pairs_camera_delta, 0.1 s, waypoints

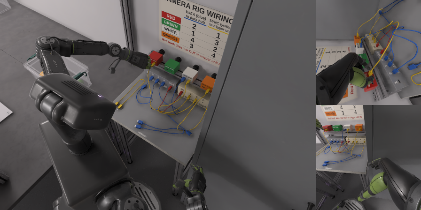R 111 299 953, -43 10 90, 71 -57 41, 96, tips 15 -12 123, 21 106 124, 4 106 125, -13 107 122, -28 104 102. L -63 -222 1261, 37 -4 93, -84 -44 32, 9, tips 15 -29 124, 15 -64 126, 7 -43 73, -10 -41 64, -22 -40 58. Base. Camera 1085, -1 -58 -81

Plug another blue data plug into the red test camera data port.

R: position x=+0 y=+0 z=+0 rotation rx=-0.3 ry=+0.7 rz=-0.2 | L: position x=-43 y=+38 z=+41 rotation rx=-0.7 ry=+1.8 rz=+2.4 grip=+3 thumb thumb_x=+0 thumb_y=+2 thumb_z=+1 index index_x=+0 index_y=-2 index_z=+0 middle middle_x=+0 middle_y=-1 middle_z=+1 ring ring_x=+0 ring_y=+1 ring_z=+2 little little_x=+0 little_y=+0 little_z=+1 | base forward=+0 left=+1 turn_left=+0.0
